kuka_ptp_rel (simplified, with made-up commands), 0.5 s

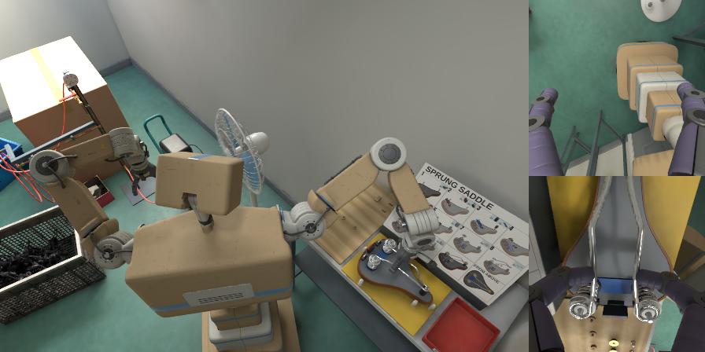R joints 147 50 67 119 54 15 -35, -43 -604 128, 2 -3 -100, -54 84 -4, 40, tips 0 -30 131, 0 26 130. L joints 134 34 -105 117 -84 35 -100, 331 238 264, 0 0 -100, 0 -100 0, 126, tips 0 75 146, 0 -74 147. Torso joints 498. Base. Camera -448 -146 1203, 63 -3 -77, -13 -99 -7

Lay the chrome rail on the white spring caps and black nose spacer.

R: PTP_REL {A1 -0.86, A2 -5.47, A3 -2.49, A4 2.46, A5 1.82, A6 4.11, A7 1.47}
R: GRIP(61.0)
R: SET_thumb({thumb_x 0.0, thumb_y -12.4, thumb_z 8.2})
R: SET_index({index_x 0.0, index_y 18.7, index_z 11.0})
L: PTP_REL {A1 0.00, A2 0.08, A3 -0.02, A4 0.02, A5 -0.01, A6 -0.02, A7 -0.06}
